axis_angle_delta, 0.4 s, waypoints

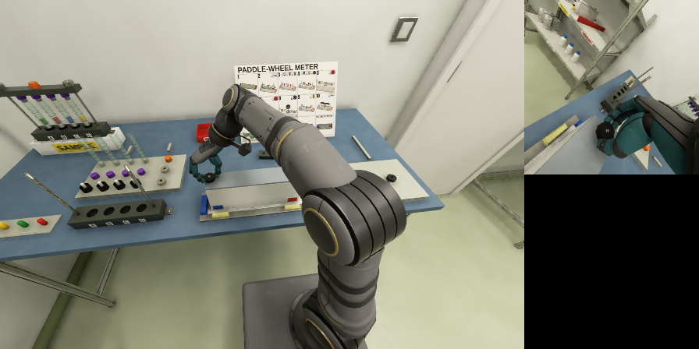R 391 249 138, 0 -1 -100, -13 99 -1, 23, tips 11 22 104, 21 57 105, 5 57 105. Base. Head -7 47. Camera 19 149 529, 68 -8 -73, -12 -99 0

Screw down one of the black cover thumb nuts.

position: 0.0 0.0 0.1; rotation: 0.00 -0.01 -1.00 56.6; gripper: 0.7; thumb: 0.3 1.9 -0.5; index: -0.1 -0.9 -0.3; middle: 0.0 -0.9 -0.3
base: 0.0 0.0 0.0
